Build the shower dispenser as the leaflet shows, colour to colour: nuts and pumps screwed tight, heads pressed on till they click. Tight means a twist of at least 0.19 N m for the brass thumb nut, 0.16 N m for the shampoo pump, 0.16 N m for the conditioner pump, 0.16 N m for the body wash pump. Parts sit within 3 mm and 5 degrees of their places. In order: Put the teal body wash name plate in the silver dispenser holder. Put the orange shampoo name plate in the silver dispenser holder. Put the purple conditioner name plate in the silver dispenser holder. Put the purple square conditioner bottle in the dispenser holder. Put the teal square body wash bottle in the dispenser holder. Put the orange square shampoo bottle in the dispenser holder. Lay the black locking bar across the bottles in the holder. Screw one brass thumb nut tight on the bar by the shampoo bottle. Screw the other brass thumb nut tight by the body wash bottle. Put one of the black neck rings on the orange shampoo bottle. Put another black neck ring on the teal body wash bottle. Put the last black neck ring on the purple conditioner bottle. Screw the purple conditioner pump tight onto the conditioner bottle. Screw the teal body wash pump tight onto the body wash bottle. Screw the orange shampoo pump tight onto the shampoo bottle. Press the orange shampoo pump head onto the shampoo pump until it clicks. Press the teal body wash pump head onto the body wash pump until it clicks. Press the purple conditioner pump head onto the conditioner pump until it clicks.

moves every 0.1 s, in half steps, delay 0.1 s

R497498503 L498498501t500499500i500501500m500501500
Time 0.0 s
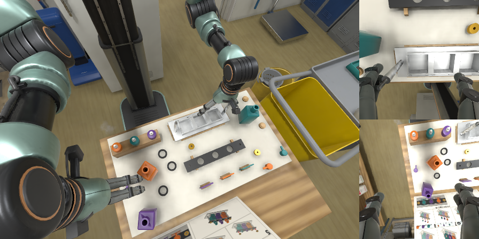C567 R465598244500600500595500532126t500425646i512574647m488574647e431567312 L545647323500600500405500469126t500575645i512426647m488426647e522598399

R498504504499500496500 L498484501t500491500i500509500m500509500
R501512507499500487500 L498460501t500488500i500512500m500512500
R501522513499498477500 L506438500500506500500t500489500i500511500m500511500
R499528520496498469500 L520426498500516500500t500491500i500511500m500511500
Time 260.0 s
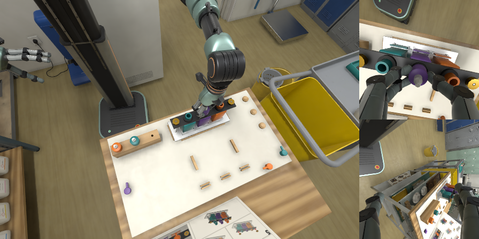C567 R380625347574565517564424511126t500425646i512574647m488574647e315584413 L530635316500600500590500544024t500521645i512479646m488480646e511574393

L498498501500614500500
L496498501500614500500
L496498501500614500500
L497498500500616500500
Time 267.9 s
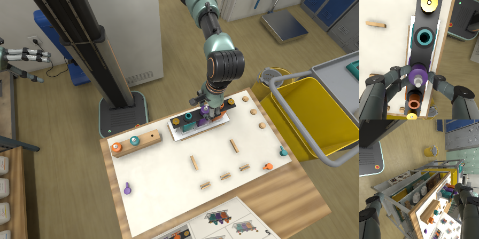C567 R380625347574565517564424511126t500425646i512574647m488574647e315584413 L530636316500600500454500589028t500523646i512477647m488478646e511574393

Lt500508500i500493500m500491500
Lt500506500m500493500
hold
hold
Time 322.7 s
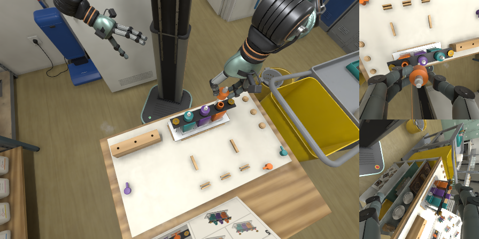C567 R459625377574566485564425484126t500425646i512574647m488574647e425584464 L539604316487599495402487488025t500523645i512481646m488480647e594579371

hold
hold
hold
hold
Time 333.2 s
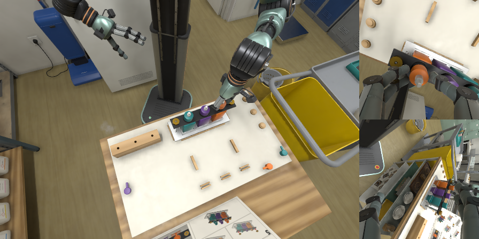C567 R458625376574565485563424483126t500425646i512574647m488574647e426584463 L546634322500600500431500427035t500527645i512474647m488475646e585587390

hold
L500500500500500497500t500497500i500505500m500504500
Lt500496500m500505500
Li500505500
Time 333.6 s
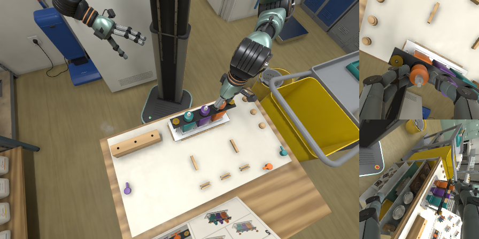C567 R458625376574565485563424483126t500425646i512574647m488574647e426584463 L546634322500600500432500427034t500526645i512475647m488475646e584588391

L498498501500506500500t500496500i500505500m500505500
L498498501500546500500t500501500i500506500m500499500
L498500501500590500500t500496499i500503499m500503499
L500500503500608500500t500490497i500507497m500507498
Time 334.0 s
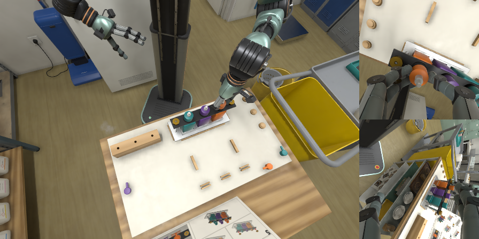C567 R458625376574565485563424483126t500425646i512574647m488574647e426584463 L546634322501600500417501444029t500525646i512480647m488478647e583588391

L500500503500614500500t500483494i500510496m500512496
L498498501500614500500t500484494i500511496
L500498503500612500500t500484494i500512496m500512496
L500498503500616500500
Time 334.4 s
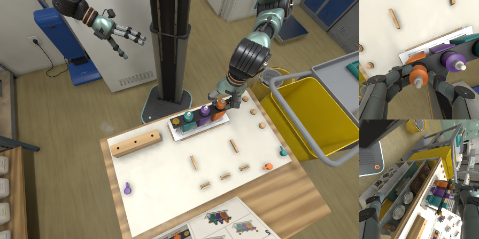C567 R458625376574565485563424483126t500425646i512574647m488574647e426584463 L546634322501600499403501524024t500522645i512481646m488480646e584588391

L500498503500614500500
L500498503500612500500
L500498503500614500500
L500498503500614500500
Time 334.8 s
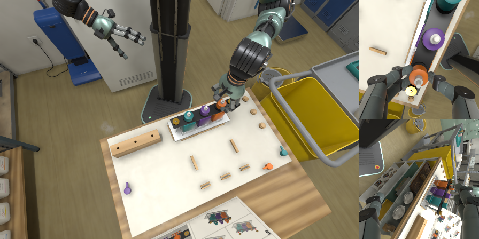C567 R458625376574565485563424483126t500425646i512574647m488574647e426584463 L546634323500600499454501589024t500522645i512481646m488480646e585587391

L501498502500616500500
L501498502500614500500
L501498502500614500500
L501498502500614500500
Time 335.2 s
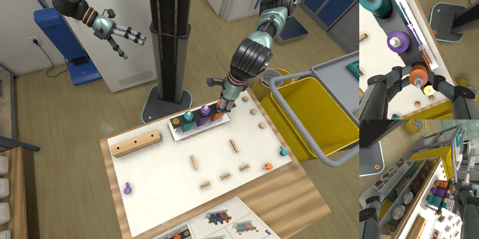C567 R458625376574565485563424483126t500425646i512574647m488574647e426584463 L546634323499600499536501593024t500522645i512481646m488480646e586587391

L501498502502614499500
L500498500502614499500
L500498500500614500500
L500498500500614500500
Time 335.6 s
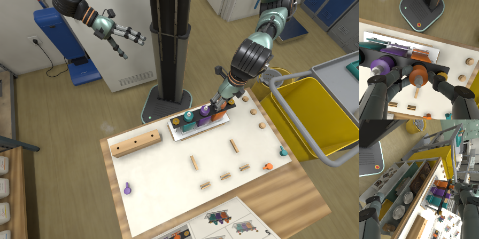C567 R458625376574565485563424483126t500425646i512574647m488574647e426584464 L546634323499600501589500545024t500522645i512481646m488480646e586587390

L500498500500616500500
L500498500500614500500
L500498500500614500500
L499498498500614500500
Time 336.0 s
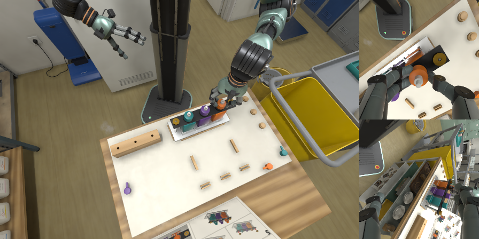C567 R458625376574565485563424483126t500425646i512574647m488574647e426584463 L546635322500600501593501463024t500522645i512481646m488480646e586587390

L497498500500616500500
L497498500499614498500
L498498501498614501500
L498498501500616500500
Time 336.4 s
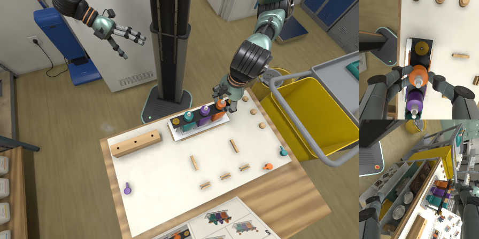C567 R458625376574565485563424483126t500425646i512574647m488574647e426584463 L546635322500600501524501403024t500522645i512481646m488480646e584588390

L498498501500606500500
L498498501500566500500
L498498501
L498498501500504500500
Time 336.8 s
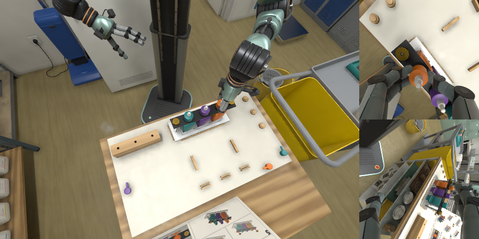C567 R458625376574565485563424483126t500425646i512574647m488574647e426584463 L546635322501600501465501406024t500522645i512481646m488480646e584588390

hold
Lt500489496i500509497m500509497
Lt500496499i500503499m500503499
Lt500501500i500499500m500499500
Lt500502500i500498500m500498500
L498498501499492498500t500503500i500497500m500497500
L500498500499452498500i500497500
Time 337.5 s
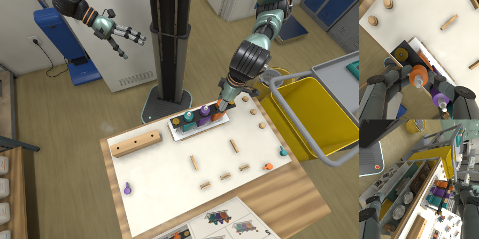C567 R458625376574565485563424483126t500425646i512574647m488574647e426584463 L546635322501600501464501407028t500524645i512479647m488478646e583589390

L501498502500410500500m500498500
L501498502500390500500i500497500m500498500
L501498502500388500500
L500498503500386500500
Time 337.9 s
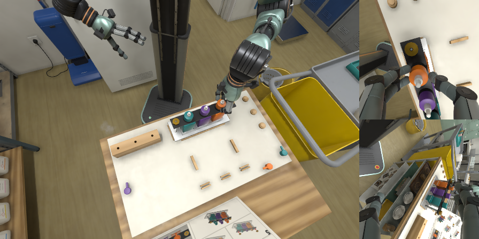C567 R458625376574565485563424483126t500425646i512574647m488574647e426584463 L546634322501600501517501402032t500526645i512476647m488476646e584588390

L500500503500386500500t500501500m500499500
L498500501500386500500
L500498503500388500500
L500498503500386500500
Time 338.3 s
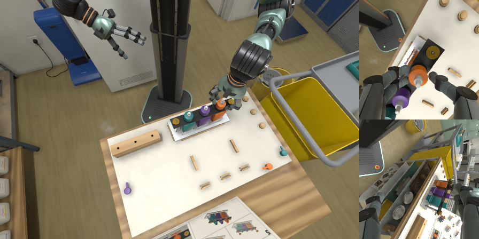C567 R458625376574565485563424483126t500425646i512574647m488574647e426584463 L546635322500600501590501456035t500527645i512475647m488475646e585587390

L501498502500384500500
L500498500500388500500
L498498501500388500500
L497498503500386500500
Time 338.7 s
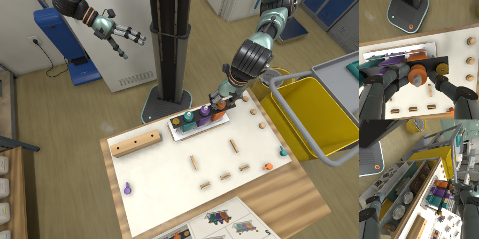C567 R458625376574565485563424483126t500425646i512574647m488574647e426584463 L546634322499600501593500538035t500527645i512475647m488475646e586587390

L497500503500384500500
L498500501500386500500
L498498501500386500500
L498498501500386500500
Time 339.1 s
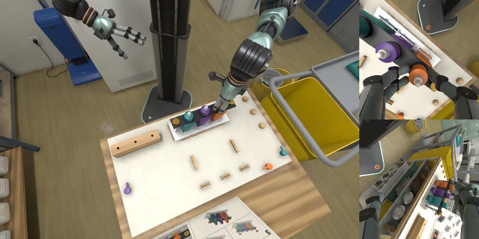C567 R458625376574565485563424483126t500425646i512574647m488574647e426584463 L546635323499600500534500594035t500527645i512475647m488475646e586587391

L498500501500384500500
L498500501500388500500
L498498501500386500500
L498498501500386500500
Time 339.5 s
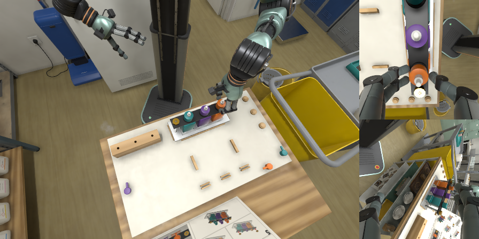C567 R458625376574565485563424483126t500425646i512574647m488574647e426584463 L546635323499600499452500588035t500527645i512475647m488475646e585587391

L498498501500386500500
L499498498500386500500
L499498498500388500500
L500500500500384500500
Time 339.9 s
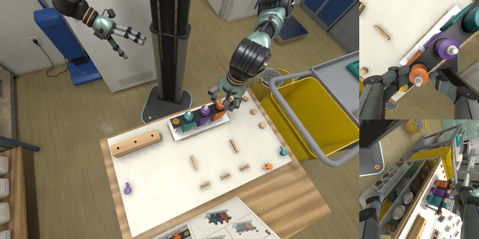C567 R458625376574565485563424483126t500425646i512574647m488574647e426584463 L546634322500600499402500522035t500527645i512475647m488475646e584588391

L500500500500388500500
L500498500500386500500
L500498500500396500500
L498498501500434500500
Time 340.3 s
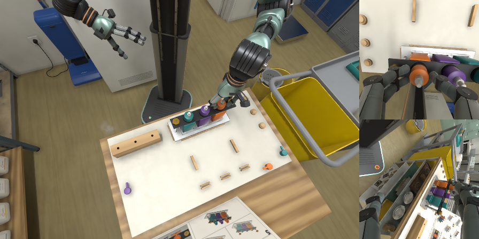C567 R458625376574565485563424483126t500425646i512574647m488574647e426584463 L546635322500600500418500442035t500527645i512475647m488475646e584588391

hold
L498498501500496500500
L500498500
hold
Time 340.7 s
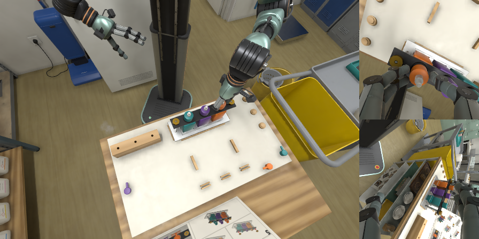C567 R458625376574565485563424483126t500425646i512574647m488574647e426584463 L546635322500600500431500427035t500527645i512475647m488475646e584588391

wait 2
Lt500496500i500505500m500505500
hold
L498500501t500496500i500505500
L498500501500506500500t500496500i500505500m500505500
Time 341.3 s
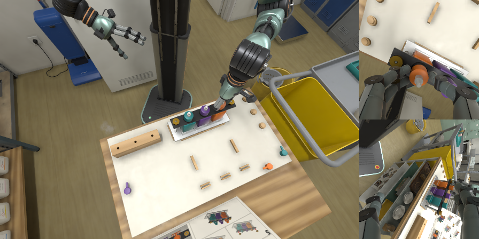C567 R458625376574565485563424483126t500425646i512574647m488574647e426584463 L546634322500600500431500427030t500524645i512478647m488477646e584588391

L498498501500546500500t500501500i500502500m500500501
L498498501500588500500t500495499i500504499m500504499
L497500503500608500500t500488496i500509497m500508497
L497500503500614500500t500483494i500512495m500512495
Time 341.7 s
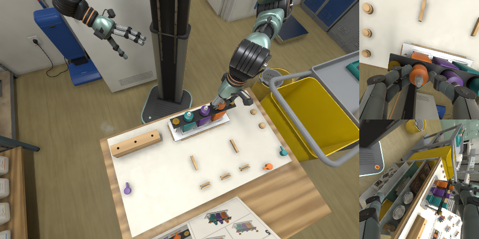C567 R458625376574565485563424483126t500425646i512574647m488574647e426584463 L546635322500600500407500463027t500524645i512479647m488479647e583588391

L500498503500614500500i500512496
L500498503500616500500t500484494i500513495m500512496
L500498503500616500500i500513496
L500498503500614500500
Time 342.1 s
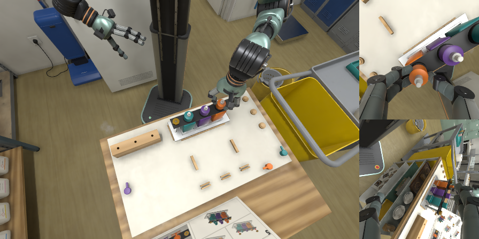C567 R458625376574565485563424483126t500425646i512574647m488574647e426584463 L546635323500600500410500544024t500522645i512480646m488480646e584588391

L500498503500616500500
L500498503500614500500
L500498503500616500500
L501498502500612500500
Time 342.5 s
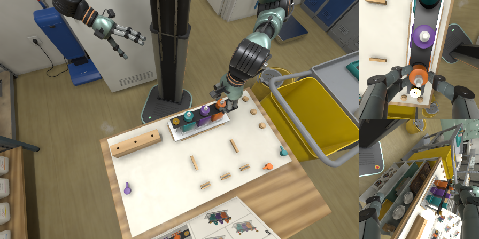C567 R458625376574565485563424483126t500425646i512574647m488574647e426584463 L546635323500600500474500597024t500522645i512480646m488480646e585588391

L501498502500612500500
L501498502500614500500
L500498500500614500500
L500498500500616500500
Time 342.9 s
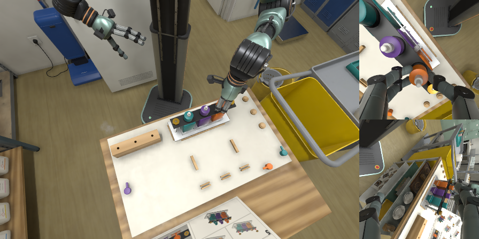C567 R458625376574565485563424483126t500425646i512574647m488574647e426584463 L546635323500600500555500584024t500522645i512480646m488480646e585587391

L500498500500614500500
L500498500500612500500
L500498500500614500500
L498498501500616500500
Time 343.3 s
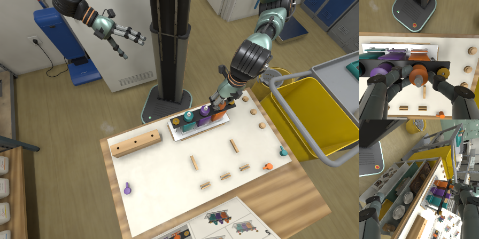C567 R458625376574565485563424483126t500425646i512574647m488574647e426584463 L546635322500600500599500516024t500522645i512480646m488480646e585587391

L498498501500616500500
L500498500500614500500
L499498498498614501500
L497498500498614501500
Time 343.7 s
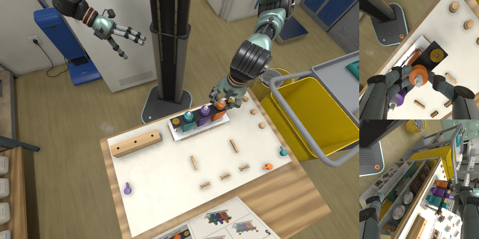C567 R458625376574565485563424483126t500425646i512574647m488574647e426584463 L546635322500600501577501436024t500522645i512480646m488480646e585588390

L498498501500614500500
L498498501499614498500
L498500501500614500500
L497498503500608500500
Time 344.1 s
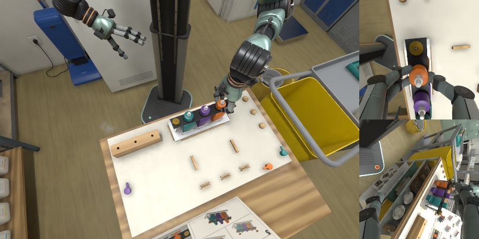C567 R458625376574565485563424483126t500425646i512574647m488574647e426584463 L546635322500600500514500401024t500522645i512480646m488480646e584588391

L498498501500566500500
L498498501500526500500
hold
hold
